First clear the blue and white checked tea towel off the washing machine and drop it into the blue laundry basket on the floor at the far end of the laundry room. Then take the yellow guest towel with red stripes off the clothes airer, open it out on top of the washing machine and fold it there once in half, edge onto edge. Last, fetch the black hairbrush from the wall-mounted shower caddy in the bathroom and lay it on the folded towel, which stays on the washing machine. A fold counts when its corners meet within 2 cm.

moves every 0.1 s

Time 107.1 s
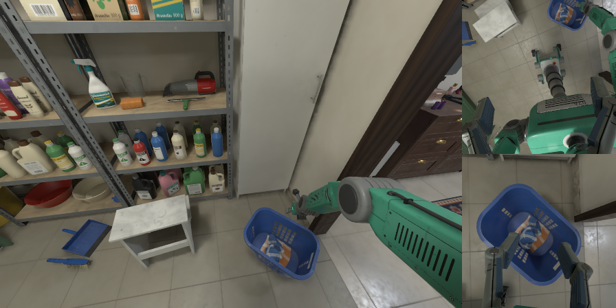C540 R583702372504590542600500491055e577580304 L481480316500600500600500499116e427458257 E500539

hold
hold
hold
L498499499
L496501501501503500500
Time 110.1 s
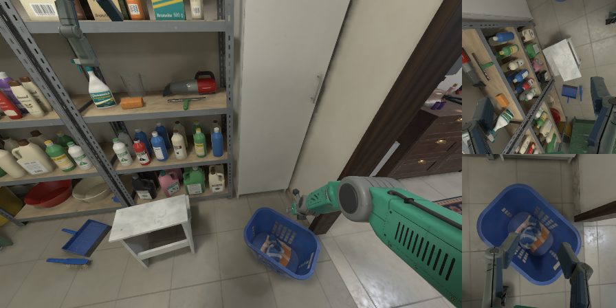C540 R583702372504590542600500491055e577580304 L443510341500591542499542409116e393462249 E500539

hold
hold
hold
R499488494499498499495 L501499499501500500460
R497476488498495499500 L501499499501500500460
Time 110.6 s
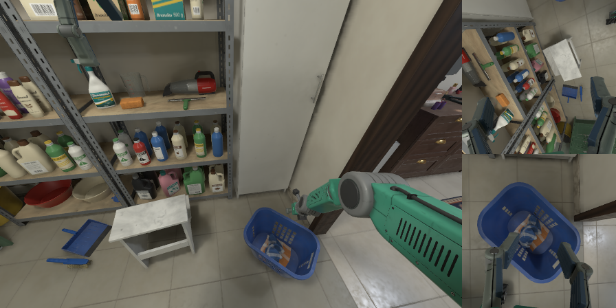C540 R583699370504591542600499494056e577577305 L443510341500591542499542409115e393461248 E500539

R495463482497493498500 L500498498500500500460
R493456476496492498500 L500498498500500500460
R492451475496491498500 L500498498500500500464
R492451474495490497500
R492450474495490497500
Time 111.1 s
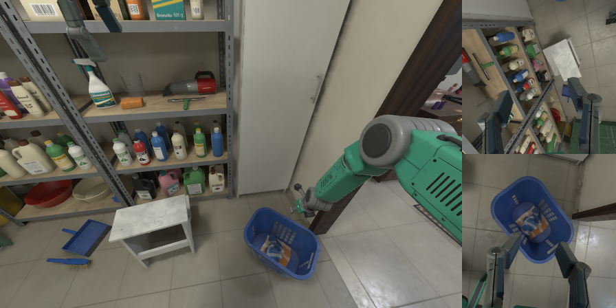C540 R579678360501593537600496508051e580547312 L443509341500591542499542409076e393461248 E500539

R492450474495490497500
R492451474495490497500
R492451474495490497500
R492451474495490498500
R492450473495490498500
